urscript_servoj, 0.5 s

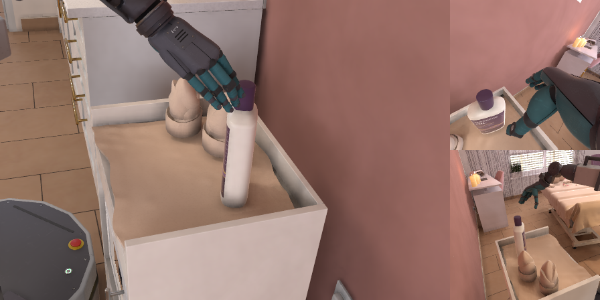R joints 99 98 79 19 -55 12, 26 -690 304, 42 -16 -89, -29 -96 3, 93, tips 15 -10 122, 21 103 119, 4 105 123, -13 105 119, -28 102 98. Torso joints 635. Camera -680 -1022 708, 76 32 -57, 43 -90 7
servoj([1.7265, 1.7029, 0.079, 0.3301, -0.9609, 0.2021])
rq_move(0)
set_thumb([0.015, -0.010, 0.122])
set_index([0.021, 0.103, 0.119])
set_middle([0.004, 0.105, 0.123])
set_ring([-0.013, 0.105, 0.119])
set_little([-0.028, 0.102, 0.098])
set_torso([0.635])

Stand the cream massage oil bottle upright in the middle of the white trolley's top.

servoj([1.7571, 1.6910, 0.140, 0.6213, -1.1187, -0.2469])
